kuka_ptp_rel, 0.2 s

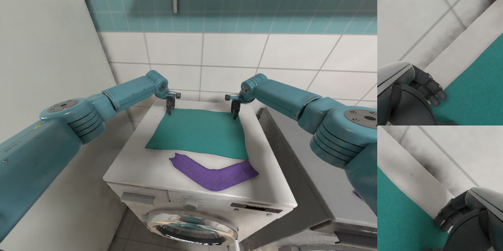R joints 105 9 -98 36 76 -54 35, 774 -142 22, 1 -1 -100, 100 -1 1, 39, tips 15 20 124, 21 74 125, 4 74 125. L joints 99 19 -82 48 62 -60 35, 764 194 20, 0 1 -100, -100 -2 0, 39, tips 15 -20 124, 21 -74 125, 4 -74 125. Torso joints 186. Base. Head 9 40. Camera 206 13 398, 76 11 -65, 15 -99 0

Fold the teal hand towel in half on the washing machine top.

R: PTP_REL {A1 -0.11, A2 -0.01, A3 -0.01, A4 -0.05, A5 -0.05, A6 0.11, A7 0.01}
R: GRIP(39.3)
L: PTP_REL {A1 -0.16, A2 -0.05, A3 -0.01, A4 -0.06, A5 -0.11, A6 0.14, A7 0.06}
L: GRIP(38.6)
